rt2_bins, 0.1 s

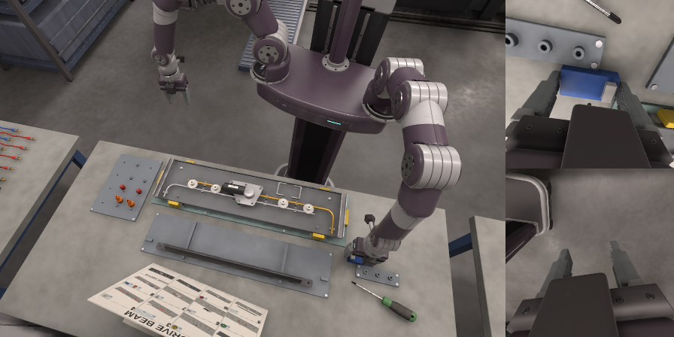R 169 -530 162, -1 0 -100, 33 -94 0, 58. L 413 313 14, -1 0 -100, 20 -98 0, 85. Base. Camera 768 104 1015, -44 -24 -87, -43 90 -2

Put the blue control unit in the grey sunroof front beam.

0 128 128 128 128 128 128 97 128 128 128 128 129 128 132 128 128 128
